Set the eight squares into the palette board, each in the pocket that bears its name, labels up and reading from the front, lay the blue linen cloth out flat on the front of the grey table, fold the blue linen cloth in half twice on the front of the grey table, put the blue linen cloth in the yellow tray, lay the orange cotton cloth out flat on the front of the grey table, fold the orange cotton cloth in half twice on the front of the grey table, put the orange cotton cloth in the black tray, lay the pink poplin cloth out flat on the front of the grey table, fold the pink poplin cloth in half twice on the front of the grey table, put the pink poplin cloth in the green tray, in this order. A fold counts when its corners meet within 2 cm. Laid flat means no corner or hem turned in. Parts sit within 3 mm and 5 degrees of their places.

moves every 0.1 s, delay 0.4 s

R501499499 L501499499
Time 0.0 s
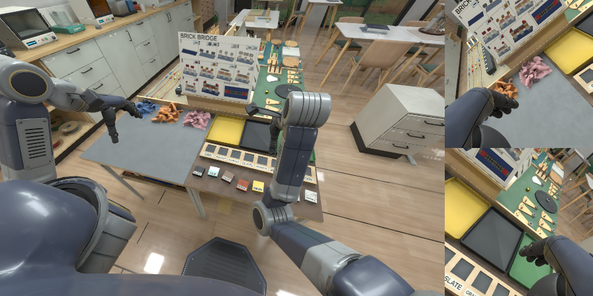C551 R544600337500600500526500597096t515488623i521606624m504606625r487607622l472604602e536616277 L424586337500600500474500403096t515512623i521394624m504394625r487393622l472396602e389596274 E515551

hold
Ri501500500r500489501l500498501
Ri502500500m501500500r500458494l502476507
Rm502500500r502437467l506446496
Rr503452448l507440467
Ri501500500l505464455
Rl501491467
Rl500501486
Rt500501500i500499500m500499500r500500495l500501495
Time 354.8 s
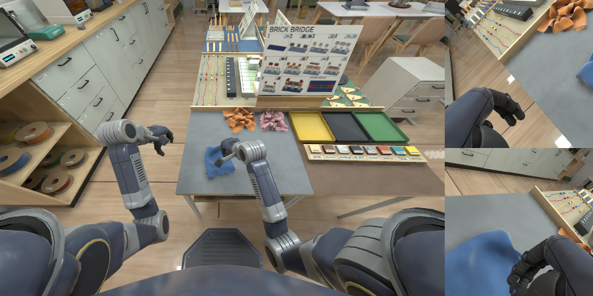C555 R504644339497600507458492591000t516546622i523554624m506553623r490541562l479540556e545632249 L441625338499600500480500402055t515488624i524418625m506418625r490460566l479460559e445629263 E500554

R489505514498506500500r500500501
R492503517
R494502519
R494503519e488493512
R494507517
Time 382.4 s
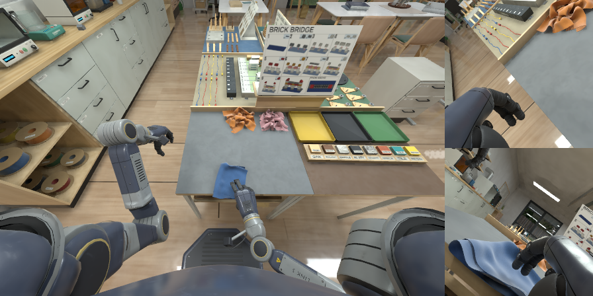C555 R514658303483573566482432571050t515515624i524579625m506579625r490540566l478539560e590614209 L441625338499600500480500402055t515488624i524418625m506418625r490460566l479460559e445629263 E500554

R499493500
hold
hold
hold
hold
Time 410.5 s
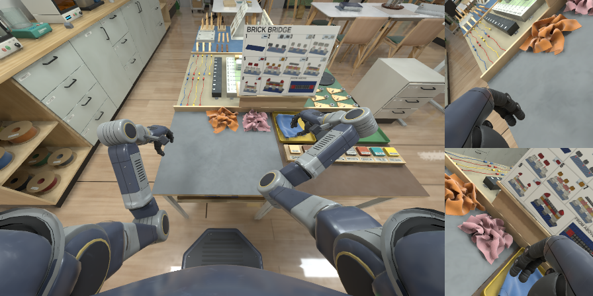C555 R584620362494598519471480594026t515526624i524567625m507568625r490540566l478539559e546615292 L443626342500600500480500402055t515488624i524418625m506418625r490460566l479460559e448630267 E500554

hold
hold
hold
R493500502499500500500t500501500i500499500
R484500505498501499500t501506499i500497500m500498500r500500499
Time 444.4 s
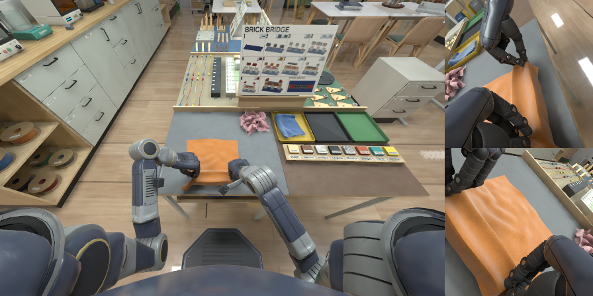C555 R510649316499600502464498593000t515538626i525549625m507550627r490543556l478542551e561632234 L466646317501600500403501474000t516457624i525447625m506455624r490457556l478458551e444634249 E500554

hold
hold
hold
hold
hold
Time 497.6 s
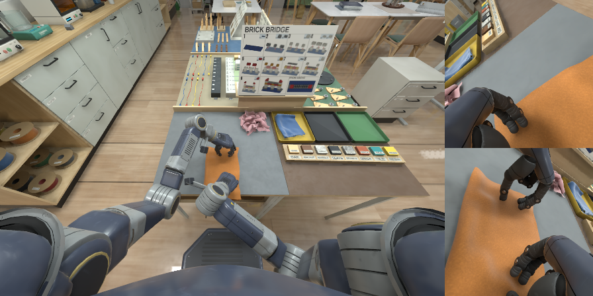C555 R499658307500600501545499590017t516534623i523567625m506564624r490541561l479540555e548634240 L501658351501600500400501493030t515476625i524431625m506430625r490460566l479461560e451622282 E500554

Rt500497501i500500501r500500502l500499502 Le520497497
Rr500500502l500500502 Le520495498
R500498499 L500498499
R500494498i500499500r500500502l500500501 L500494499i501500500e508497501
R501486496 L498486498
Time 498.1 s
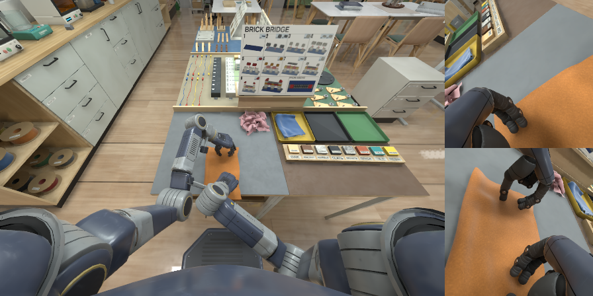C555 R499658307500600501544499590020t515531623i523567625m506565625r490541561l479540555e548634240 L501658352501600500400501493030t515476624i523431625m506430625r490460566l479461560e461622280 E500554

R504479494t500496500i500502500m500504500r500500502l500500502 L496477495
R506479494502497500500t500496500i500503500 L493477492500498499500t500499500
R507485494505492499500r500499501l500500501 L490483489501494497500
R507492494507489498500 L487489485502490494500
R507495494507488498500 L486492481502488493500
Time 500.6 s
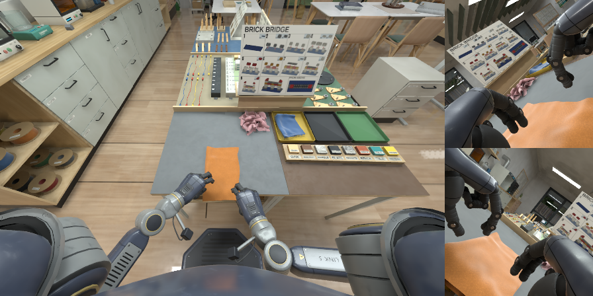C555 R512646293480583553473444578029t515525624i523569626m506569625r490540566l478540559e607607240 L482645304534583545447556437030t515475625i524431625m506430625r490460566l479461560e410609199 E500554

R501501498503497501500 L501501492502497498500
R501501499
hold
hold
hold
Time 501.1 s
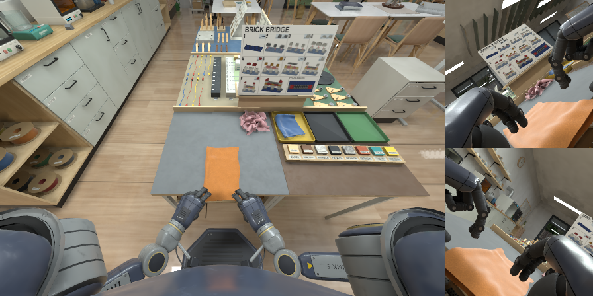C555 R513648291468574559466433566029t515525624i523569626m506569625r490540566l478540559e612601241 L481648292533574559464567436030t515475625i524431625m506430625r490460566l479461560e395599203 E500554

hold
hold
R500500501
hold
hold
R500500500
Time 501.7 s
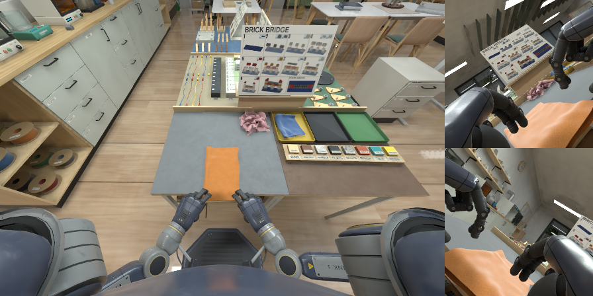C555 R513648290467573560466432564029t515525624i523569626m506569625r490540566l478540559e612601241 L481648291533573559465568436030t515475625i524431625m506430625r490460566l479461560e395599204 E500554

hold
Rt500496500i500504500m500504500 Lt500504500i500496500m500496500
R500503500t500487500i500512500m500512500 L500503500t500513500i500488500m500488500
R499506500t500480500i500519500m500519500 L500507501t500520500i499481500m500481500
R498510500 L501511501
R498513501 L503514501i500492500
R497515502 L504515502
R497517502 L503516502
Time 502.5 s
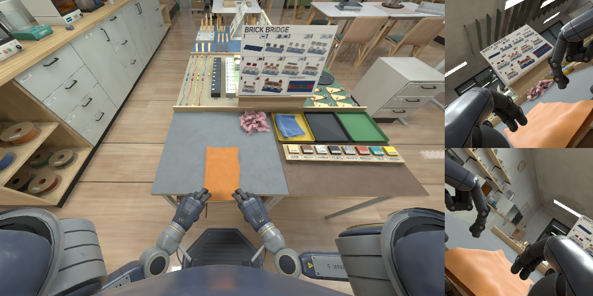C555 R513649291467573560466432565040t515520624i524574626m506574625r490540566l478540559e612601241 L481649291533573559465568436040t515480625i524426625m506425625r490460566l479461560e395599204 E500554

R496517503 L503516503
R495516506 L503515506e503511510
R494511510 L504511510
R493506514 L506506514
R494502515e494507492 L506502516
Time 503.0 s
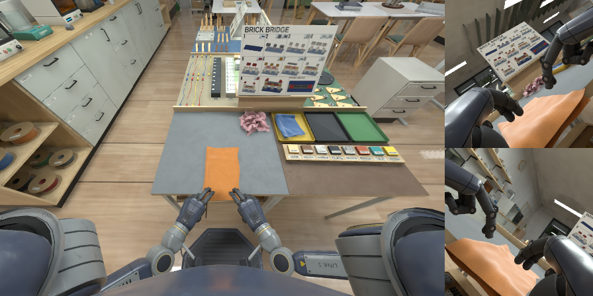C555 R512656292467573560466432564070t515504624i524589626m506589625r490540566l478540559e609605242 L482656293533573559465568436070t515496625i524411626m506410625r490460566l479461560e397604207 E500554

R496499515e494506486 L506500515
R496494514 L505496513
R496490511 L504491511
R498487507 L501486508
R501484503 L500483504
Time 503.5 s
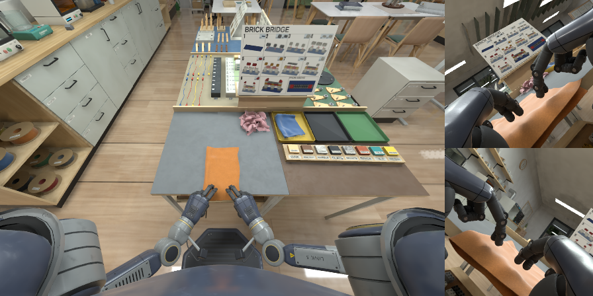C555 R508661298467573560466432564070t515504624i524589626m506589625r490540566l478540559e605610241 L485661299533573559465568436071t515496625i524411626m506410625r490460566l479461560e400610211 E500554

R501484500 L500483501
R500486500 L501484499
R499490500 L501488499
R500493500 L500493500e500498499
R500496500 L500497500
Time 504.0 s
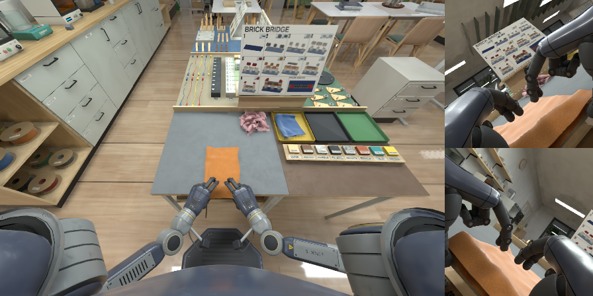C555 R507656303467573560465432565070t515504624i524589626m506589625r490540566l478540559e605610238 L486656304533573559465568436071t515496625i524411626m506410625r490460566l479461560e404612209 E500554

hold
hold
hold
R501501499t500507500i500496500m500495500 L499501499t500496500i500504500m500505500
R501502498 L498502498
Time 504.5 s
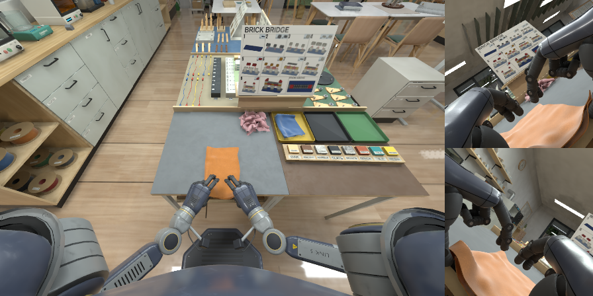C555 R507651304467573560465432565070t515504624i524589626m506589625r490540566l478540559e606609237 L487651304533573559465568436071t515496625i524411626m506410625r490460566l479461560e405611206 E500554

R501502497t500506500i500496500m500495500 L497502497t500496500i500504500m500505500
R501501497t500505500i500496500m500495500 L497502497t500496500i500504500m500505500
R502501497t500505500i500496500m500495500 L498502497t500496500i500505500m500505500
R502502497t500504500i500496500m500495500 Lt500496500i500505500m500505500
R501502498t500504500i500495500m500495500 L499501498t500496500i500505500m500505500
R501501498t500504500i500495500m500495500 L499501498t500496500i500505500m500505500
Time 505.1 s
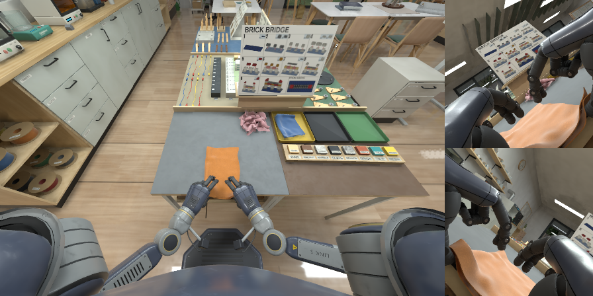C555 R507652303467573560466432564059t515510624i523585626m506584625r490540566l478540559e606608237 L486651304533573559465568436063t515493625i524415626m506415625r490460566l479461560e404610206 E500554

R501501498i500495500m500495500 L499501498t500496500i500505500m500505500
R501502499t500503500i500495500m500495500 L499501498t500496500i500506500m500505500
R501502499t500503500i500494500m500495500 L499501498t500496500i500506500m500505500
R502501499t500504500i500494500m500495500 L499501498t500495500i500506500m500505500
R502501498i500494500m500495500 L499502497t500495500i500506500m500505500
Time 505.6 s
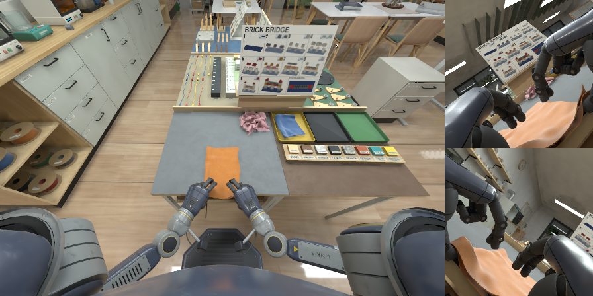C555 R508652302467573560466432564045t515517624i523578626m506576625r490540566l478540559e606608237 L485652303533573559465568436049t515487625i524422626m506424625r490460566l479461560e403610207 E500554

R502501497t500504500i500494500m500495500 L499502497t500495500i500506500m500505500
R501501497t500504500i500494500m500495500 L499501497t500495500i500506500m500505500
R501501498t500504500i500494500m500495500 L499501498t499495500i500506500m500505500
R501501498t500504500i500494500m500495500 L498502499t499494500i500506500m500505500
R501501497t500504500i500494500m500495500 L498502499t500494500i500506500m500505500
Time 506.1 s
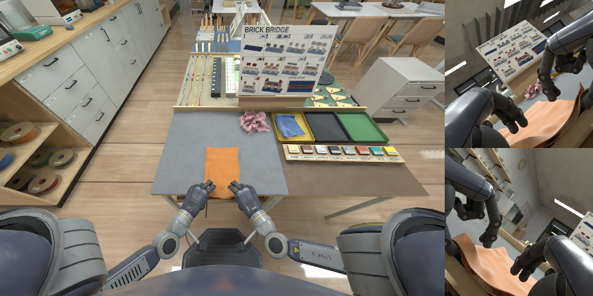C555 R509653301467573560466432564032t515522624i523569626m506568625r490540566l478540559e607607237 L485653302533573559465568436033t515480625i524432626m506432625r490460566l479461560e402609207 E500554

R500501497t499504500i500494500m500495500 L498501498t500494500i500506500m500505500
R500502497t499504500i500494500m500495500 L499501498t500494500i500507500m500505500
R501502498t500504500i500493499m500495500 L499502499t500494500i500507500m500505500
R501501498t500505500i500493499m500495500 L499502499t500494500i500507499m500505500
R501501499t500505500i500494499m500495500 L499500499t500494500i499506499m500505500
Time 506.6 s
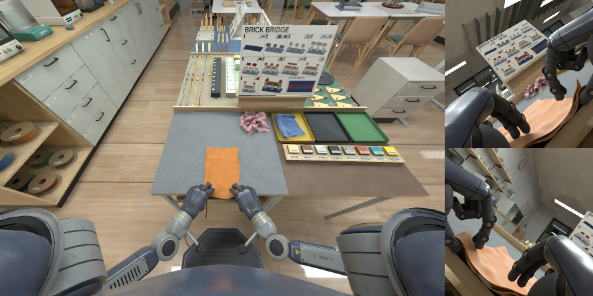C555 R510654300467573560466432564017t516527624i524559626m506560625r490540566l478540559e607607237 L484654301533573559465568436016t515472625i524441626m506440625r490460566l479461560e401608208 E500554

Rt500505500i500496499m500494500 Lt500494500m500505500
Rt500505500m500494500 Lt500493499m500505500
Rt500507500 Lt500491499m500505499
Rt500505499i499498500m500497498 Lt501493498i499501499m500502498
Rt501511496i498495498m499493496r500500499l501500499 Lt501488496i498505499m500505497r500499498l500500499
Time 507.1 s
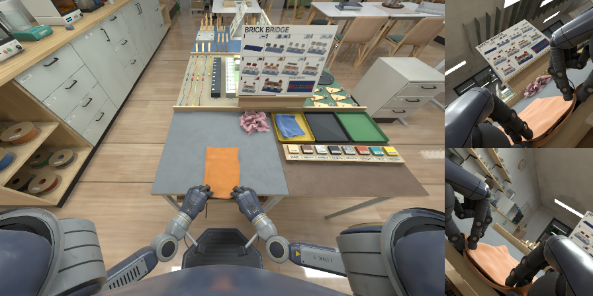C555 R510655299467573560466432564002t515534624i524550625m506552626r490540566l478540559e607607237 L483655300533573559465568436000t515464625i524451625m506447626r490460566l479461560e400608208 E500554

Rt501517494i497491497m499491495r500500497l501500497 Lt502483493i497508497m499508495r500500497l500500497
Rt501520494i497491497m498490495 Lt502481493i497509497m499509495r500500497l501500497
Rr500500497l500500498 Lr500500497
Rr500500497l500500498 Lr500500497l501499497
Rl500500498 Lr500500497
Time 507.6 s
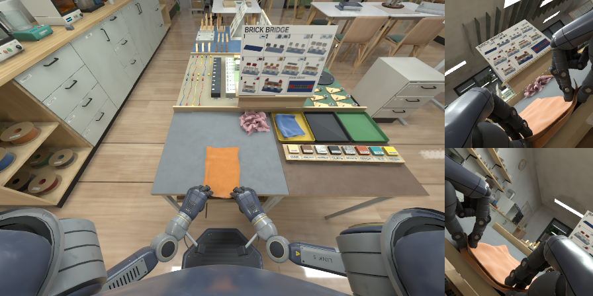C555 R510655299467573560466432564000t515534625i524549625m507549626r490540566l479540559e608607237 L483655300533573559465568436000t515461625i524449625m506449626r490460566l479461560e400608208 E500554

Rr500500497l500501498 Lr500500497l500500498
Rl500501498 Lr500500497l500500498
R500498500499500500500t502522492i497491496r500501497l500501498 L499499500t502479492i498509496m499510495l500500498
R500495502498500500500m501489493l500501498 L499496502498500500500r500499498l500499498
R501491505496500499500l500501498 L499492505495500500500
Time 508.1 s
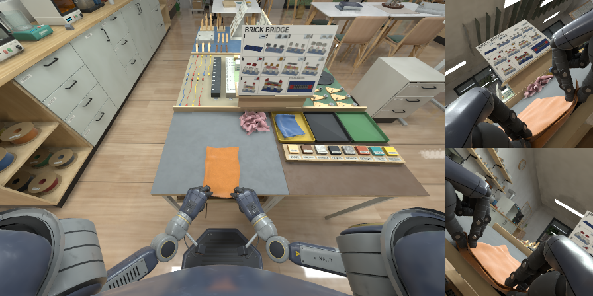C555 R510655299467573560466432564000t514534626i524548625m504549627r490540561l479540555e607607237 L483655300533573559465568436000t514461625i523451625m506449626r490460561l480460555e400608208 E500554

R500486507493501499500r500501499 L500486507493499500500
R500484508492501500500m499489494 L501483506492500500500r499499499l500499499
R500485508493500501500r500501499 L501484506494500500500
R501487508495499500500t502523492r500501499 L502486507495501500500r499499499
R501488509495500500500r499502499 L502487509494501500500r500498499
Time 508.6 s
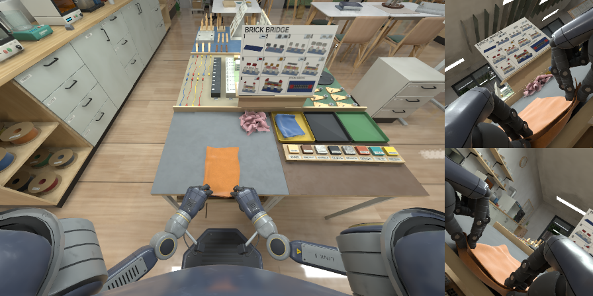C555 R510653300467575557465434567000t515534625i525548625m506549627r490541557l478542552e608606236 L483653301533575557465566433000t514461625i525451625m506450626r491459557l479459552e402608205 E500554

R501486512491500500500 L502486512491501499500
R501484516487500500500 L501485514487500499500
R500485517486500500500e504496531 L499485517485500500500
R499486518485500500500e502497533 L498486520485500500500
R498488520485500500500e500497536 L497488521485500500500
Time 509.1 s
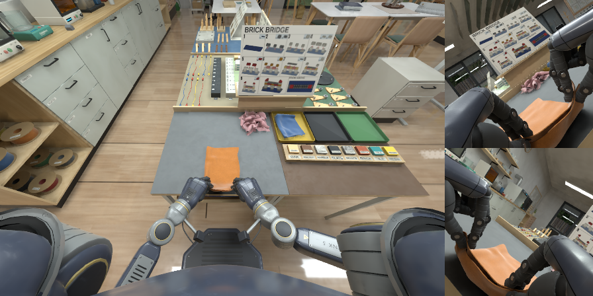C555 R510646305468582547466443575000t515534625i524547625m508549626r490542556l478542551e609605235 L484646305533582547464557426000t514461625i524451625m506450626r490458556l478458551e434610190 E500554

R497490522485500500500e494503530 L497490521485500500500
R498492524486501500500e480521511 L498492521486500500500
R499493524487501500500e460545491 L499494522486500500500
R499494520489500500500e438559479 L499495519488500500500
R500497512491499500500e427555476 L498497515490500500500
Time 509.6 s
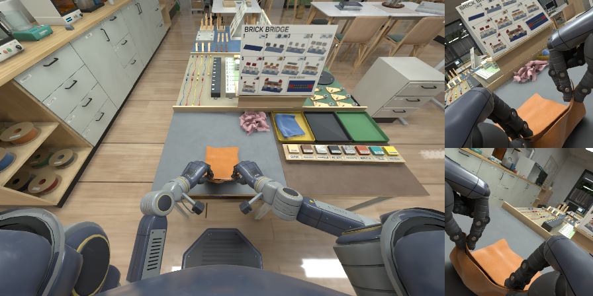C555 R510638314467591524465464587000t515534625i524547625m508549626r490543556l478542551e610602252 L484638314533591525465536414000t514460625i524451625m506449626r490457556l478458551e452624206 E500554

R500499505495499500500e434538479 L498498513491500500500
R500500501498500500500e458520487 L499498509494500500500
hold
hold
hold
